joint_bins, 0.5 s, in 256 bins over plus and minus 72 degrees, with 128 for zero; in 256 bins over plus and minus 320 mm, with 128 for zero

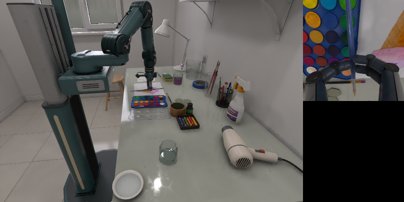R joints 6 -58 49 124 -2 7 -37, 364 193 55, 0 0 -100, -2 100 0, 3, tips 0 -11 109, 10 7 109, -10 7 110. Torso joints 706. Camera 281 -742 495, 8 87 -49, 99 -11 -2

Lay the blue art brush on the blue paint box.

144 124 141 131 135 111 108 0 128 128 128 128 128 128 128 128 128 128
